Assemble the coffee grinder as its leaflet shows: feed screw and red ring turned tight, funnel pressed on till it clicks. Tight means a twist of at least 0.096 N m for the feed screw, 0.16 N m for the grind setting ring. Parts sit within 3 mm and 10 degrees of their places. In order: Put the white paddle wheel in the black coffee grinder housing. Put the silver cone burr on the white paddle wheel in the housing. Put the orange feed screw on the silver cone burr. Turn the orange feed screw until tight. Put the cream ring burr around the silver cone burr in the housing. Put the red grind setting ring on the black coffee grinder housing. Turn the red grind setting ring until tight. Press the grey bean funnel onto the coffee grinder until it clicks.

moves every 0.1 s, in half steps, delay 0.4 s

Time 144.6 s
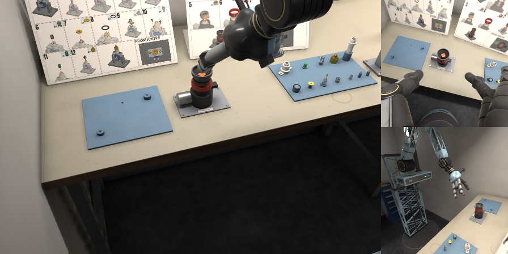C547 R521617413474579555589497546100t500437676i530625657m500560678r470623659e561458330

hold
hold
hold
hold
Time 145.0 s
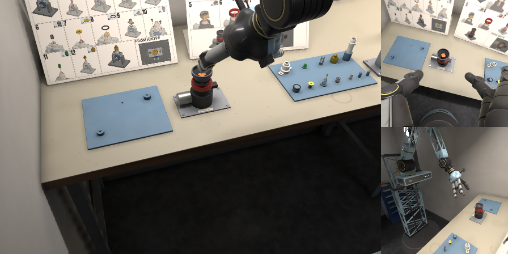C547 R521617413474579555589497546100t500437676i530625657m500560678r470623659e561458330

done
